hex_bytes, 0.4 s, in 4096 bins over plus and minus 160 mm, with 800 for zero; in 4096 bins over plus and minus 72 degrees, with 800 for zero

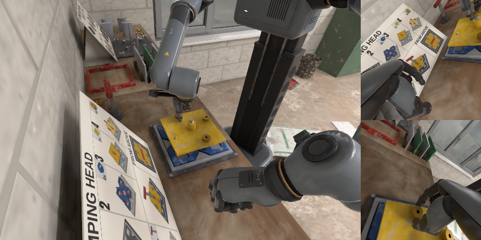R 10 461 553, 0 100 0, 6 0 100, 12, tips 16 27 124, 25 67 125, 6 43 74, -13 40 66. L 115 410 202, 0 100 0, 97 0 -24, 24, tips 17 -19 124, 26 -74 125, 6 -44 75, -13 -41 66. Camera 1324, 2 66 75, 100 -2 0

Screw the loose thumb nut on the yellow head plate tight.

80C7DC8067FF80ACCDFFF81C8B87C17FE7467BD8007FC7CF8018017C4800801800800800800BFF800800800800800800800800800800800800
